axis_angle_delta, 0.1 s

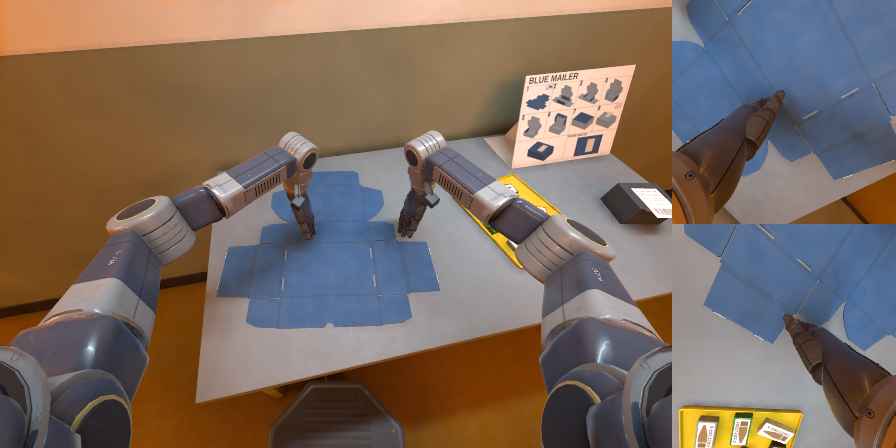R 558 -273 76, -4 -76 -65, 4 65 -76, 28, tips 55 104 75, 26 141 100, 4 153 102, -18 145 98, -39 121 88. L 545 151 74, -8 72 -69, -8 68 73, 28, tips 56 -104 74, 26 -140 102, 5 -153 103, -17 -145 97, -39 -121 88. Base. Head 0 53. Camera 106 0 656, 61 0 -80, 0 -100 0

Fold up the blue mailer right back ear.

right position: 0.1 -0.1 -0.2; rotation: -0.84 0.54 0.06 0.5; gripper: 2.7; thumb: 0.0 0.0 0.0; index: 0.0 0.2 -0.3; middle: 0.0 -0.3 0.3; ring: 0.0 0.0 0.0; little: -0.1 0.2 -0.3
left position: 0.0 0.1 -0.4; rotation: 0.90 0.42 -0.06 1.2; gripper: 2.8; thumb: 0.0 0.0 0.0; index: 0.1 -0.3 -0.4; middle: -0.1 -0.1 -0.1; ring: 0.0 0.0 0.0; little: -0.1 -0.1 -0.2
